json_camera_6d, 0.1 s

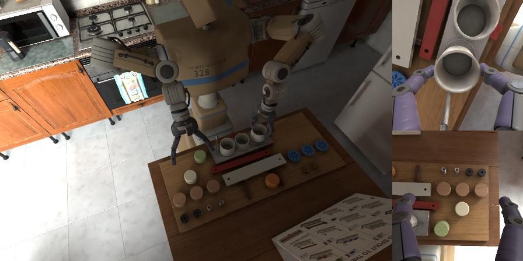R -12 89 799, 25 89 39, -94 32 -14, 126, tips 0 -74 146, 0 74 147. L 289 -1 1011, -3 64 77, -67 -58 46, 60, tips 0 38 146, 0 -39 146. Base. Camera 963, -7 -57 -82
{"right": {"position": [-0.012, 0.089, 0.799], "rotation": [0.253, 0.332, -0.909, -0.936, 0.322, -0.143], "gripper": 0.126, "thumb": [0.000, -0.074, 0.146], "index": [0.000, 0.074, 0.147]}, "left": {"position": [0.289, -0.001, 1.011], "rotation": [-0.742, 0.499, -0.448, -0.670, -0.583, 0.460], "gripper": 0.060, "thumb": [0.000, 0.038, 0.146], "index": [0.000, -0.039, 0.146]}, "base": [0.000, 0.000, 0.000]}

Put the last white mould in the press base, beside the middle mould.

{"right": {"position": [-0.012, 0.088, 0.799], "rotation": [0.253, 0.332, -0.909, -0.936, 0.321, -0.143], "gripper": 0.126, "thumb": [0.000, -0.074, 0.146], "index": [0.000, 0.074, 0.147]}, "left": {"position": [0.285, 0.003, 1.014], "rotation": [-0.742, 0.499, -0.447, -0.669, -0.583, 0.460], "gripper": 0.045, "thumb": [0.000, 0.022, 0.143], "index": [0.000, -0.016, 0.142]}, "base": [0.000, 0.000, 0.000]}
